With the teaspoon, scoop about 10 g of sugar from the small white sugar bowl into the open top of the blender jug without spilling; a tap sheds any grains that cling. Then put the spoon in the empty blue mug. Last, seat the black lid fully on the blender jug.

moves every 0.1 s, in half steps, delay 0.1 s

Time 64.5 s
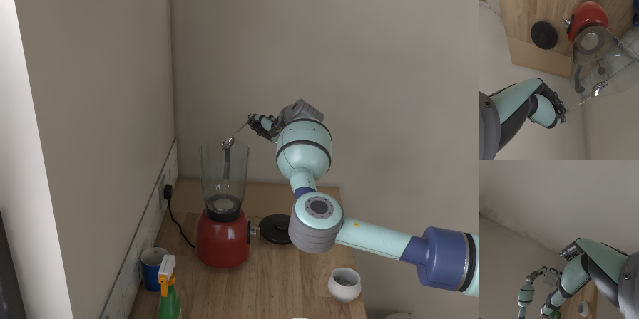C528 R707619505403492476476509597096t515488623i521606624m504606625r487607622e776697462 L513636557429495570470412463000t515459624i523447625m506448625r490457556e539636435

L483488482527496474500
L483490482527496474500
L484490483527496474500t501485494m499506497
L484490483527496474500
L483490482528496476500
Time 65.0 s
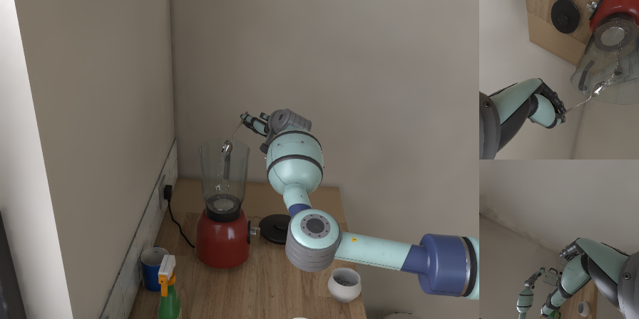C528 R707619505403492476476509597096t515488623i521606624m504606625r487607622e776697462 L508633553424495565453435440000t515459624i523447625m506447625r490457556e538641428

L484488483524496478500
L485490485521496480500
L490492490517498484500
L494494492512498489500
L496486493
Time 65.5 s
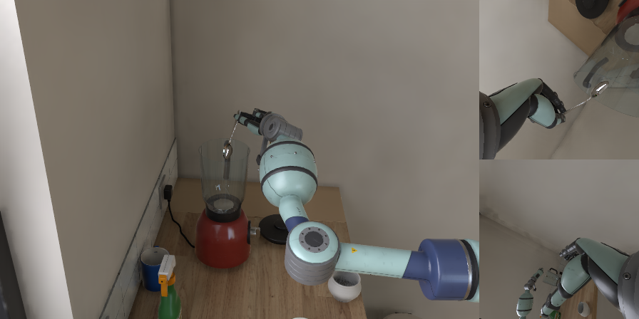C528 R707619505403492476476509597096t515488623i521606624m504606625r487607622e776697462 L504631549421496561445460427000t515459624i523447625m506447625r490457556e537644422

L500480496
L501498497
L500520496
L500516496
L500498496
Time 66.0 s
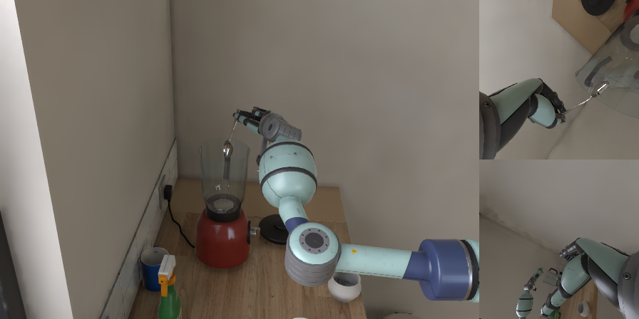C528 R707619505403492476476509597096t515488623i521606624m504606625r487607622e776697462 L503630549421497561445463425000t515459624i523447625m506447625r490457556e537644422

L500492496
hold
hold
hold
L505472502490506507500
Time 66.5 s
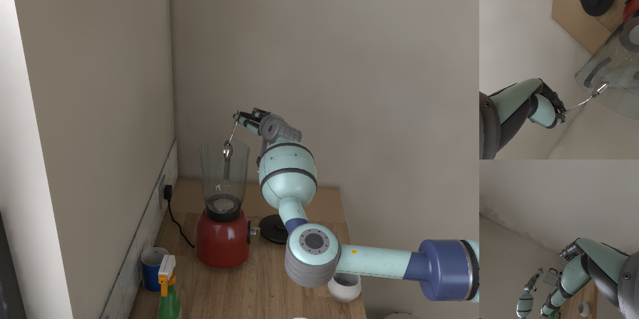C528 R707619505403492476476509597096t515488623i521606624m504606625r487607622e776697462 L503631549421496561445463425000t515459624i523447625m506447625r490457556e537644422

L516444505481512515500
L540428503474516519500
L564428497473516521500
L593452482483512514500
L613486465
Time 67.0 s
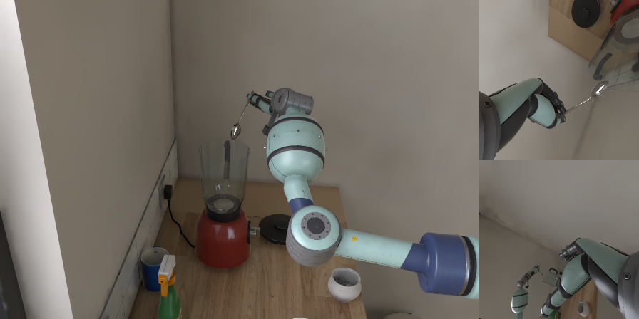C528 R707619505403492476476509597096t515488623i521606624m504606625r487607622e776697462 L515616550429498570444441442000t515459624i523447625m506447625r490457556e538638429

L614518455499496498500
L610542455501490497500
L597568457502488495500
L585588459502486495500
L573598459502482495500
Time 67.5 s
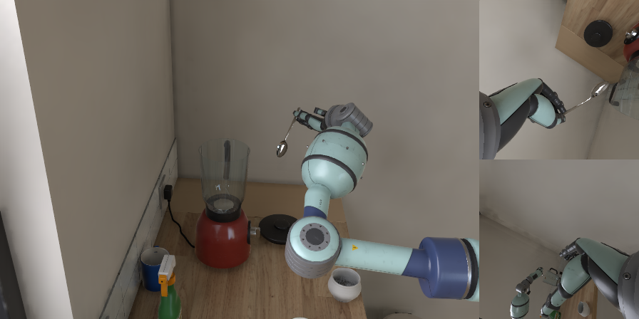C528 R707619504403492476476509597096t515488623i521606624m504606625r487607622e776697462 L544627539425499566447442439000t515459624i523447625m506447625r490457556e537641424

L569600459501482493500
L569600459499482494500
L570598458500482496500
Re493502504 L571600459502482495500e514478572
L570600460501482493500
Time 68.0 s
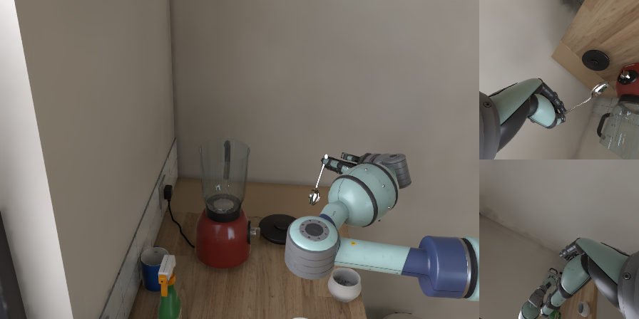C528 R707619504403492476476509597096t515488623i521606624m504606625r487607622e776697462 L563655528415502552456444430000t515459624i523447625m506447625r490457556e537643426

L572606457502480495500
L567604460500482496500
L555600466500488496500
L542592473498492496500e545506596
L529574478e541512576
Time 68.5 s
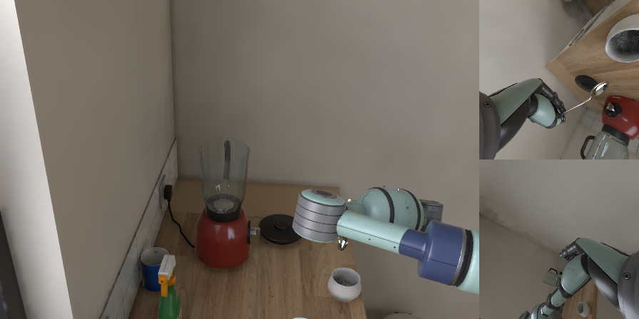C528 R707619505403492477476509597096t515488623i521606624m504606625r487607622e776697462 L580683519408505539464447423000t515459624i523447625m506447625r490457556e544640448

L517554484499498498500e531512554
L506530490
hold
hold
hold
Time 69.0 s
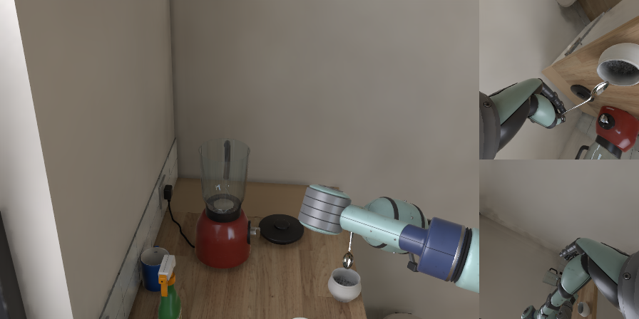C528 R707619505403492476476509597096t515488623i521606624m504606625r487607622e776697462 L584693516408506538465447423000t515459624i523447625m506447625r490457556e548642457

hold
Re493502504 L499518494507500501500e511518517
L499536489513502500500e513536516
L497544490512502501500e509540513
L495544496e512538514
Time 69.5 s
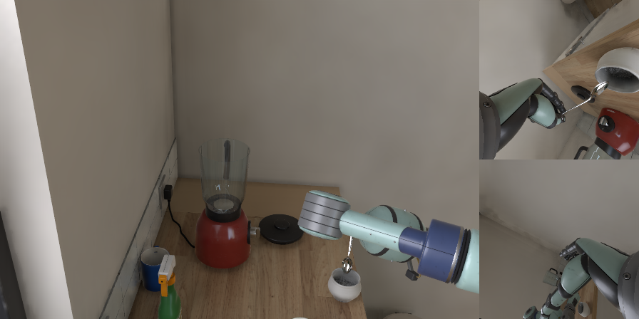C528 R707619505403492476476509597096t515488623i521606624m504606625r487607622e776697463 L584698515408504539464452420000t515459624i523447625m506447625r490457556e548646458

L496542497500500500500
L499544498496500500500
L502540499488500504500
L502536499480500506500
L500530500472500508500
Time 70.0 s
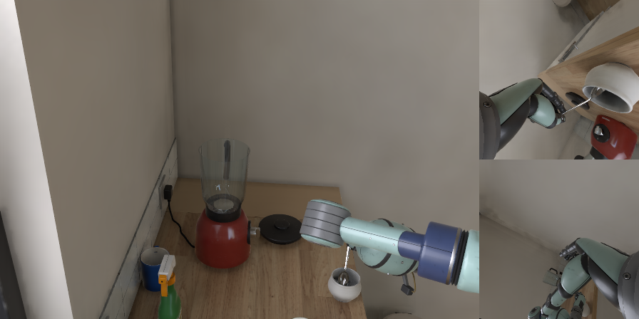C528 R707619505403492476476509597096t515488623i521606624m504606625r487607622e776697462 L583710516408504538466447423000t515459624i523447625m506447625r490457556e550653460

L500524500467502511500
L500520500465500512500
L502520499464500510500
L503518501464500510500
L501518502464500510500e529492537
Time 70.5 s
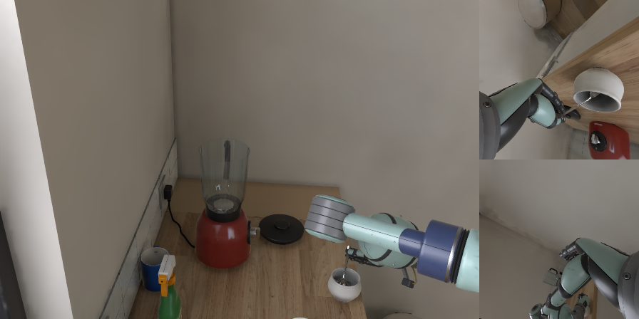C528 R707619505403492476476509597096t515488623i521606624m504606625r487607622e776697462 L583716516407507537471424441000t515459624i523447625m506447625r490457556e553653464

L503514505464500510500t500486494
L503510510464500513500
L504508512464500513500
L505508513464500510500
L505506513464500510500
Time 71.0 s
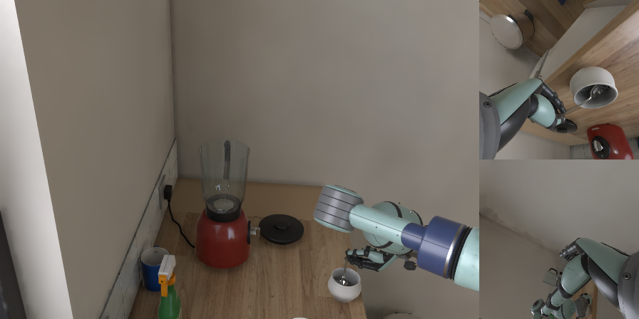C528 R707619505403492476476509597096t515488623i521606624m504606625r487607622e776697462 L584721519406509534481405474000t515459624i523447625m506447625r490457556e559651472

L507506512465500512500
L510506510465500512500
L511508508464500510500e553498544
L509508509464500510500e555498543
L508504507465500512500e556504540
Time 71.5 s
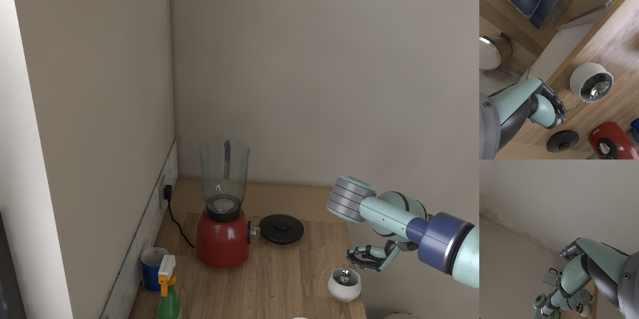C528 R707619505403492476476509597096t515488623i521606624m504606625r487607622e776697462 L586723523406511531490401505000t515459624i523447625m506447625r490457556e568650480

L505504504467500511500
L502500504471500509500
L502498499482498505500
L501498497
hold
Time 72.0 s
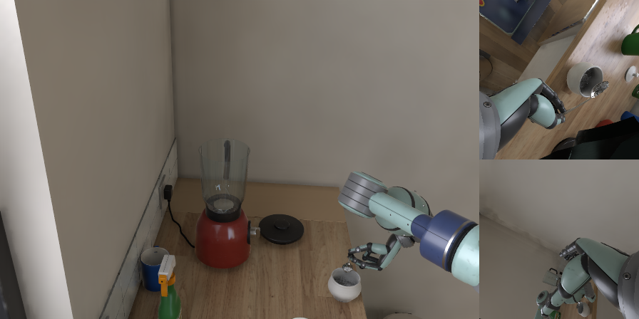C528 R707619505403492476476509597096t515488623i521606624m504606625r487607622e776697463 L588724525404511527498405532000t515459624i523447625m506447625r490457556e576651486

hold
hold
hold
hold
L498496496
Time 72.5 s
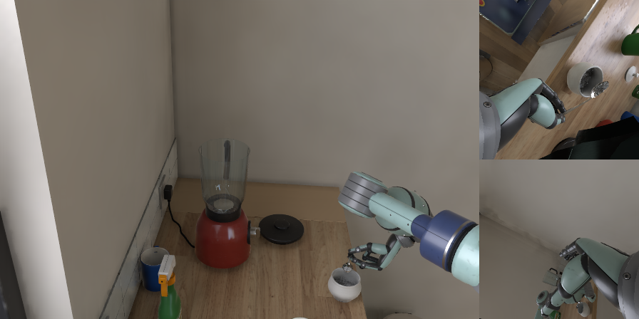C528 R707619505403492476476509597096t515488623i521606624m504606625r487607622e776697463 L588724525404511527498405532000t515459624i523447625m506447625r490457556e576651486

L490480498499504503500
L483458502499508503500
L473438505499512503500
L465422507500516504500
L460412510500518504500
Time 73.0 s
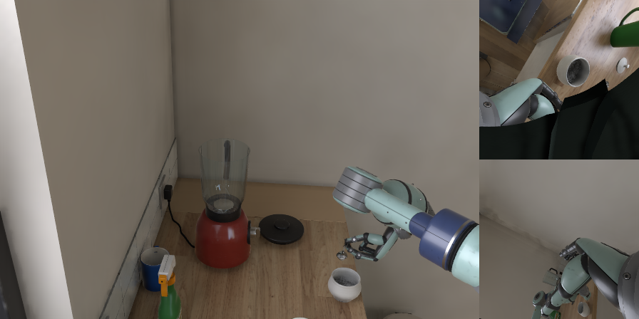C528 R707619505403492476476509597096t515488623i521606624m504606625r487607622e776697463 L584716526406510533501405533000t515459624i523447625m506447625r490457556e572646484

L457406512500518504500e472448474
L453406514500516504500
L452410517500516504500
L451412519499514503500
L450414520501514502500
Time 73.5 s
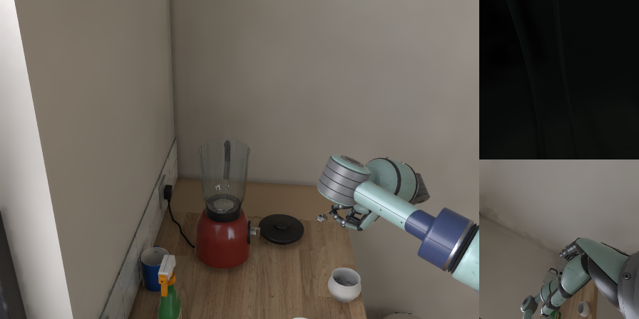C528 R707619505403492476476509597096t515488623i521606624m504606625r487607622e776697463 L571689532413507549510406532000t515459624i523447625m506447625r490457556e560633471

L448416521501514502500
L446418522501514502500
L447420524501514502500e489480479
L447420524500514500500e493480483
L447420524500514500500e494484485
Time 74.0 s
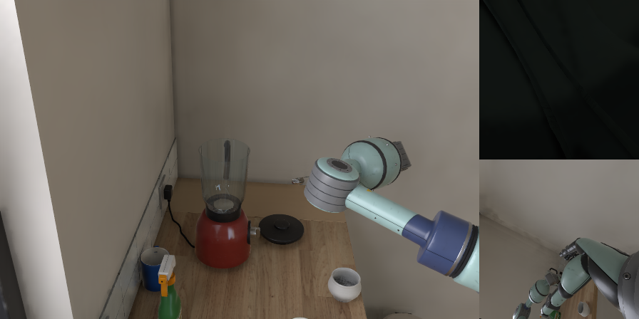C528 R707619505403492476476509597096t515488623i521606624m504606625r487607622e776697463 L557667539421507561515406530000t515459624i523447625m506447625r490457556e550627458

L444428523501514502500e497490490
L435436528501512502500e501490497
L427448530500512500500e504492503
L424466532500510500500
L420480534501510502500
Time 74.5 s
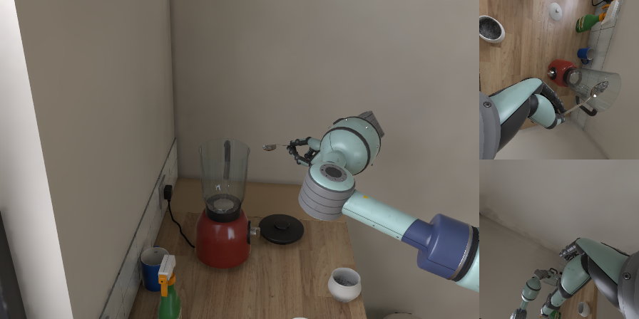C528 R707619505403492476476509597096t515488623i521606624m504606625r487607622e776697462 L539650548429507570518406528000t515459624i523447625m506447625r490457556e546626449

L420494534501508502500
L422500533500508500500
L431498528507506496500
L445494520516504491500
L470488507522502486500t500486495i498509496
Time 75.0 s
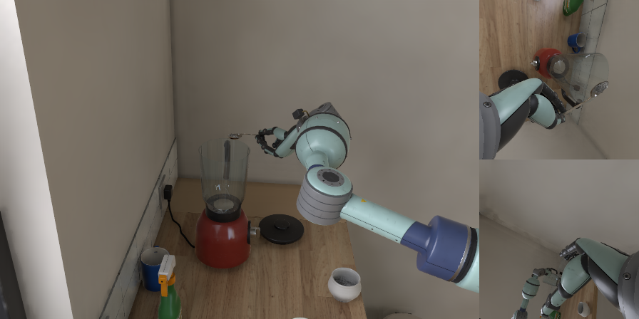C528 R707619505403492476476509597096t515488623i521606624m504606625r487607622e776697463 L518648558433506574518404523000t515459624i523447625m506447625r490457556e545628448

L489480497528500480500
L498476492532498479500
L499476494532498479500
L500478496532500479500
L497478495530500479500
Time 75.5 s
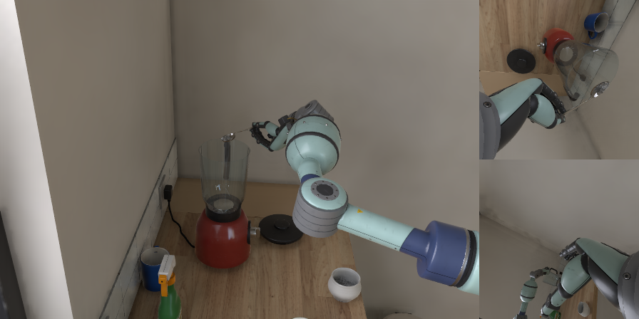C528 R707619504403492476476509597096t515488623i521606624m504606625r487607622e776697463 L515642559433497574499400496000t515459624i523447625m506447625r490457556e542631443

L497478495530498479500
L499478494532498479500
L494482489531498477500
L489484488528498476500
L485488485528496476500
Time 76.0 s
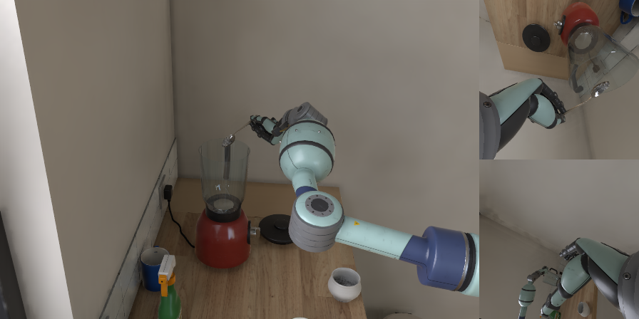C528 R707619505403492476476509597096t515488623i521606624m504606625r487607622e776697463 L514637557430490571479408467000t515459624i523447625m506447625r490457556e540636436

L484488483528496476500
L484490483527496474500
L484490483527496474500
L484488483527496474500
L483488482528496476500
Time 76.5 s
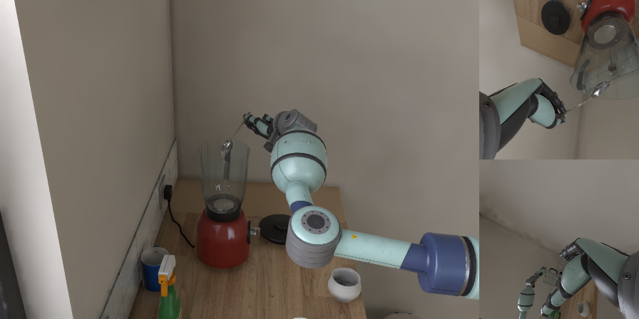C528 R707619505403492476476509597096t515488623i521606624m504606625r487607622e776697463 L509634554424490565461427443000t515459624i523447625m506447625r490457556e538640430

L483488482528496476500
L484490483525496475500
L487490484524496478500
L488492486521496480500
L490492490517498484500
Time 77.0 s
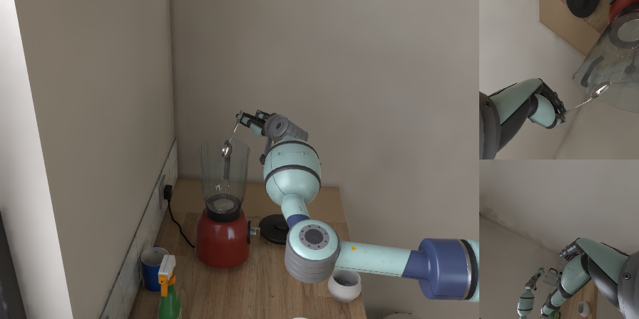C528 R707619505403492476476509597096t515488623i521606624m504606625r487607622e776697463 L505632550420492559451454426000t515459624i523447624m506447625r490457556e537644424

L493490490512498489500
L496484493
L499480494
L500500496
L501522497
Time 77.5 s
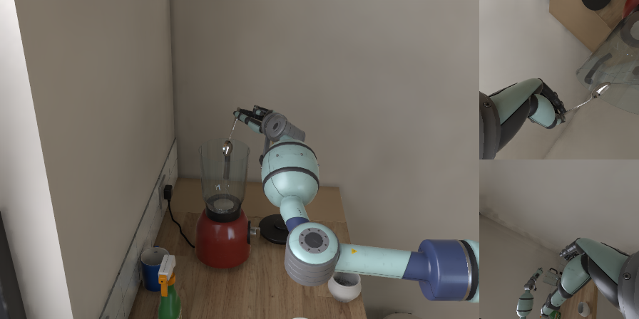C528 R707619505403492476476509597096t515488623i521606624m504606625r487607622e776697463 L504629549418493557449463423000t515459624i523448624m506447625r490457556e537644423

L498516496
L498496496
hold
hold
hold
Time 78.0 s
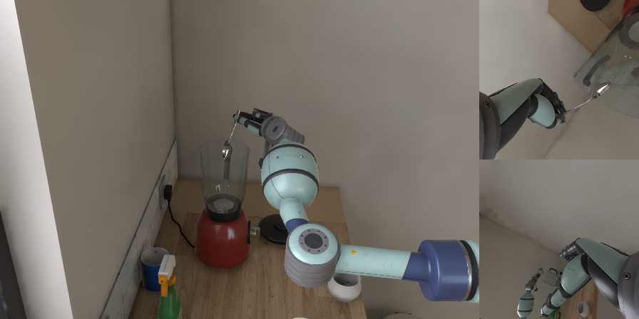C528 R707619505403492476476509597096t515488623i521606624m504606625r487607622e776697463 L504631549418493557449463423000t515459624i523448624m506447625r490457556e537645422

L507472501490506507500
L516444505481512515500
L539428502474518519500
L564428493474518519500
L593452479484512513500
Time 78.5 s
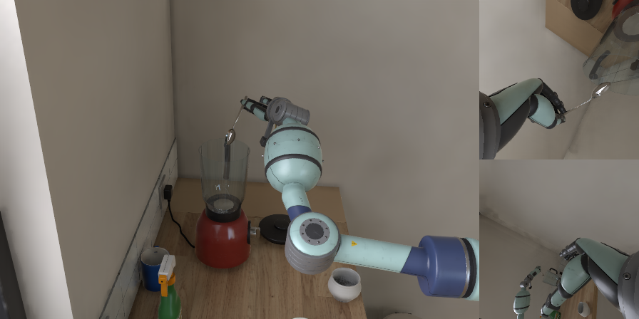C528 R707619505403492476476509597096t515488623i521606624m504606625r487607622e776697463 L510620550426494567446446435000t515459624i523448624m506447625r490457556e538641426

L613486465494502506500
L615520456499496498500
L610544455501492497500
L597568457500488496500
L584586457502484495500
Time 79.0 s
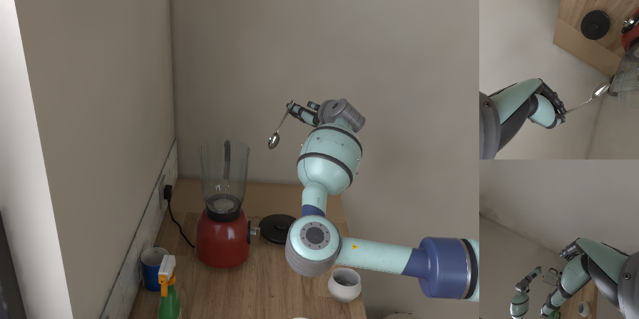C528 R707619504403492476476509597096t515488623i521606624m504606625r487607622e776697463 L540623541425495566449441438000t514459624i523448624m506447625r490457556e537641425

L578596458502482495500
L573600459502482495500
L570600458501482493500
L570598458501482493500
L571598459500482496500e518480581
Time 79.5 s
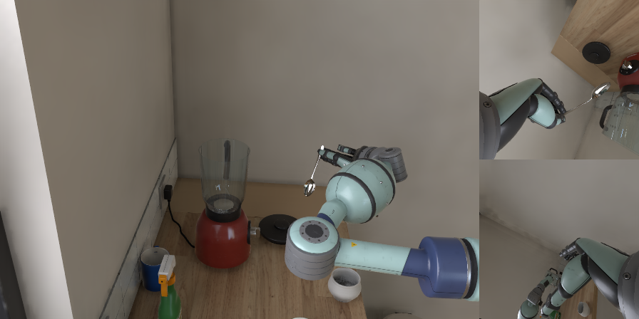C528 R707619505403492476476509597096t515488623i521606624m504606625r487607622e776697463 L561650530415498552457444429000t514459624i523448624m506447625r490457556e537643426

L572600461500482496500e527478601
L570598460502482495500e536480614
L565600461500484496500t501485494i499507497
L555596466500488496500
L544592472500490496500
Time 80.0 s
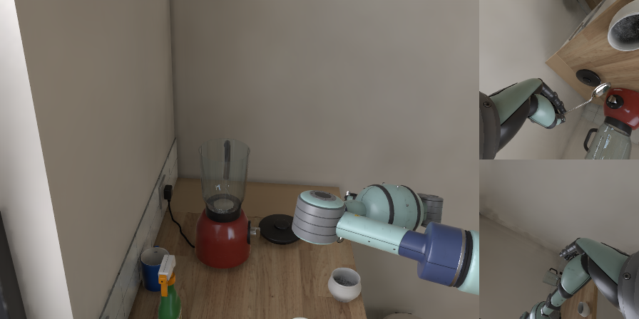C528 R707619505403492476476509597096t515488623i521606624m504606625r487607622e776697462 L580678520408501539467446422000t514459624i523448624m506447625r490457556e543640447

L530576479
L517556484
L506528490
hold
hold
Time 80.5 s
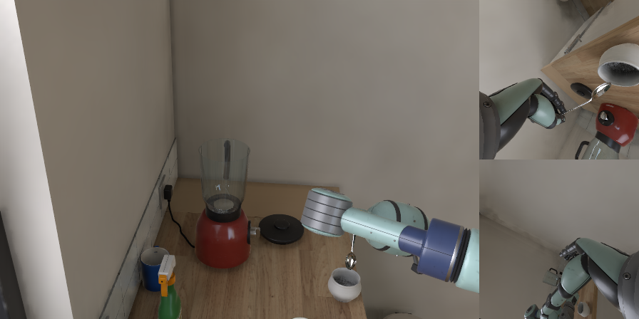C528 R707619505403492476476509597096t515488623i521606624m504606625r487607622e776697462 L585693516407502536469447421000t515459624i524448624m506447625r490457556e550646461

hold
L499514494511500494500
L497530490520498491500
L497538490517498493500e516518521
L499540494508500498500e517518523
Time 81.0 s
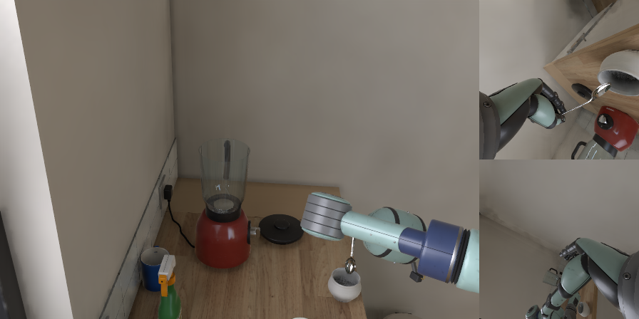C528 R707619505403492476476509597096t515488623i521606624m504606625r487607622e776697462 L585696515406503535468454417000t514459624i524448624m506447625r490457556e550649460

L501542497e514528517
L501544497498500501500e515532515
L501540497490500503500
L500536500484502504500
L500532500474502507500
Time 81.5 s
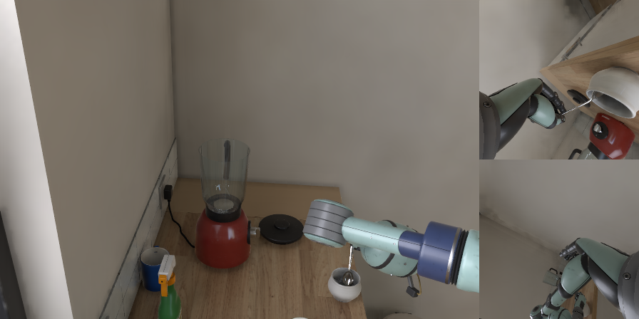C528 R707619505403492476476509597096t515488623i521606624m504606625r487607622e776697463 L585709515406502535468453418000t514459624i524448624m506447625r490457556e553655463

L501526497467500511500t502485494i498507497m500507497
L502522499465500512500
L503520501464500510500
L500518500464500510500
L500518500464500510500
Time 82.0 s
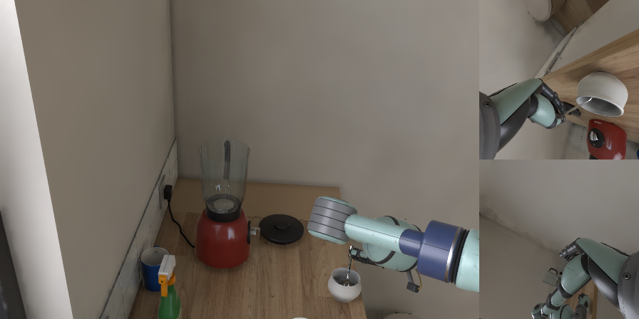C528 R707619505403492476476509597096t515488623i521606624m504606625r487607622e776697462 L585717515406504534474427437000t515459624i523447624m506447625r490457556e555655467

L503516505464500510500
L505512509465500512500e532492538
L506510511465500512500
L505508513464500510500
L505508513464500510500e540488540
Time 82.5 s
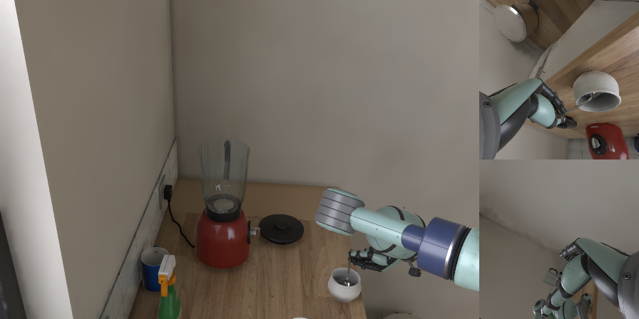C528 R707619505403492476476509597096t515488623i521606624m504606625r487607622e776697462 L586721518406506533482408465000t515459624i523447625m506447625r490457556e560654473

L504508512465500512500
L502508512465500512500
L502508512464500510500
L501506511464500510500
L502504508465500512500
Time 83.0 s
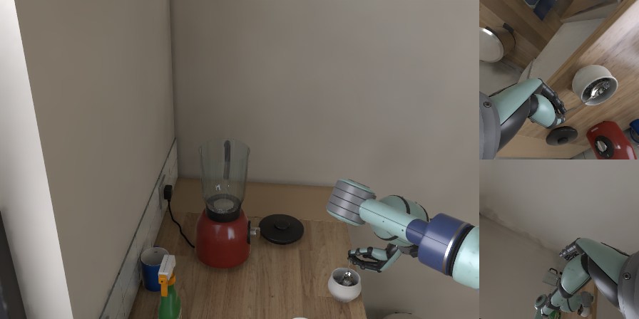C528 R707619505403492476476509597096t515488623i521606624m504606625r487607622e776697463 L587723522405507530492400499000t515459624i523447625m506447625r490457556e568652480

L503504505467498511500
L502502504471498509500
L500498500482500505500
hold
hold
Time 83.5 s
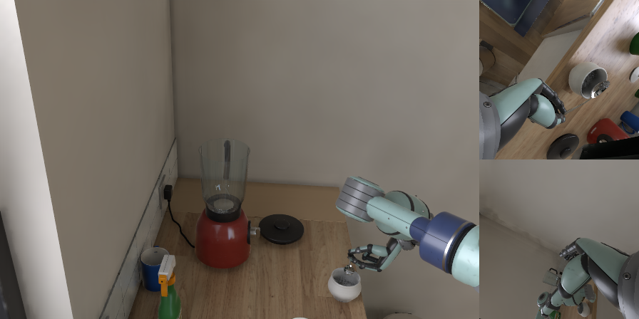C528 R707619505403492476476509597096t515488623i521606624m504606625r487607622e776697463 L587724524404507528499403523000t515459624i523447625m506447625r490457556e575653485

hold
hold
hold
hold
hold
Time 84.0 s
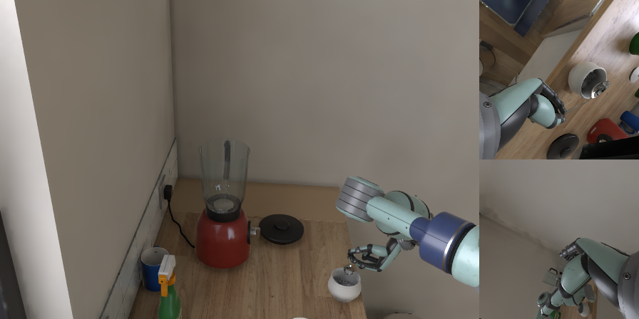C528 R707619505403492476476509597096t515488623i521606624m504606625r487607622e776697463 L587724524404507528499403523000t515459624i523447625m506447625r490457556e575653485

hold
hold
L493480499500504500500
L483458502498508501500
L473438505499510503500e485462492
L465422507499514503500
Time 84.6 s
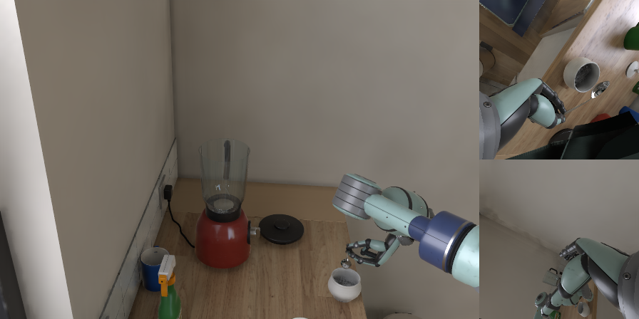C528 R707619505403492476476509597096t515488623i521606624m504606625r487607622e776697463 L585718525406507532501403524000t515459624i523447625m506447625r490457556e572650484

L461410512500516500500
L457408512500516500500
L454408516499516503500
L452410517499514503500t502485494m499508496
L451412519501514502500
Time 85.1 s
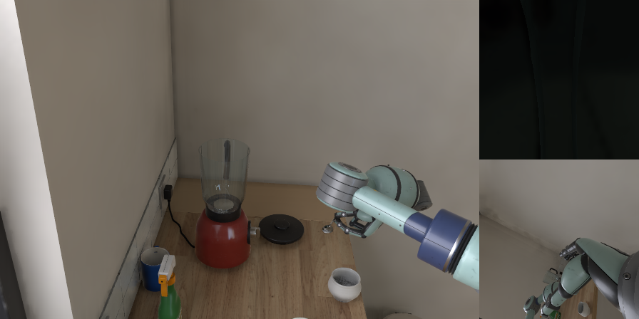C528 R707619504403492476476509597096t515488623i521606624m504606625r487607622e776697462 L574694530411507546505403524000t515459624i523447625m506447625r490457556e560637472

L451414519501514502500e479470468
L450418520500514500500e486472474
L448420521500514500500
L446420522501514502500
L447420524499514503500
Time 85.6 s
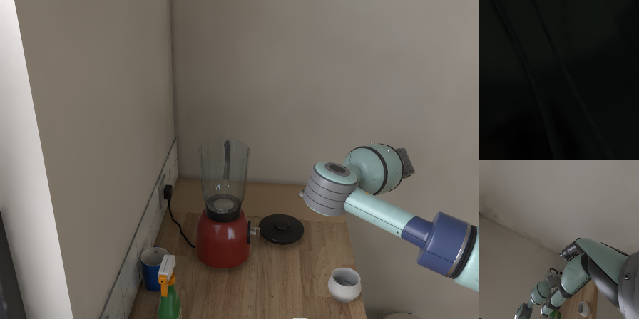C528 R707619505403492476476509597096t515488623i521606624m504606625r487607622e776697463 L560672537419507558508403523000t515459624i523447625m505448625r490457556e550630458

L447422524501512502500
L444424523500512500500
L439434526500514500500
L432446530501512502500
L424462532501512502500
